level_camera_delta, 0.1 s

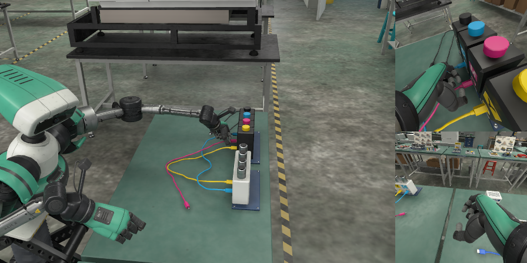R -199 708 796, 18 84 51, 94 0 -34, 19, tips 17 23 106, 17 71 107, 6 44 74, -10 41 66, -22 39 60. L 121 898 1540, 39 91 -13, -13 -9 -99, 8, tips 17 -31 106, 18 -63 108, 6 -44 71, -10 -40 63, -22 -40 57. Base. Camera 1754, -1 48 88, 100 3 0

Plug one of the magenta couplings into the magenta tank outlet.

R500500500t501500499i500500500m500500500l500500500 L500500500500500500499t501499500i500501500m500500502r500500502l501501502 B500500500
